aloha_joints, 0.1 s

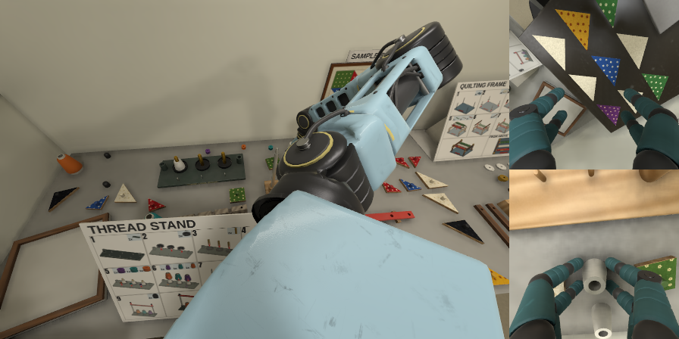R joints 52 115 -107 98 104 -37 -53, 154 -604 20, 0 0 -100, 89 46 0, 29, tips 18 -22 131, 19 23 131, -19 23 131, -19 -23 130. L joints 121 69 -107 108 -76 98 121, 434 315 313, 0 0 -100, 13 99 0, 80, tips 18 48 131, 19 -48 131, -19 -49 131, -19 48 131. Torso joints 740. Base. Head -64 52. Camera 85 -68 633, 27 -55 -79, -90 -44 0
[2.103, 1.204, -1.860, 1.889, -1.328, 1.709, 2.118, 0.72, 0.018, 0.048, 0.131, 0.019, -0.048, 0.131, -0.019, -0.049, 0.131, -0.019, 0.048, 0.131, 0.915, 2.007, -1.871, 1.718, 1.812, -0.651, -0.930, 0.26, 0.018, -0.022, 0.131, 0.019, 0.023, 0.131, -0.019, 0.023, 0.131, -0.019, -0.023, 0.130, 0.740, 0.000, 0.000, 0.000, -1.111, 0.910]

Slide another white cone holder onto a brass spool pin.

[2.103, 1.204, -1.860, 1.889, -1.328, 1.709, 2.118, 0.72, 0.018, 0.048, 0.131, 0.019, -0.048, 0.131, -0.019, -0.048, 0.131, -0.019, 0.048, 0.131, 0.915, 2.007, -1.872, 1.718, 1.811, -0.652, -0.930, 0.18, 0.018, -0.017, 0.131, 0.019, 0.020, 0.131, -0.019, 0.020, 0.131, -0.019, -0.019, 0.130, 0.740, 0.000, 0.000, 0.000, -1.111, 0.910]
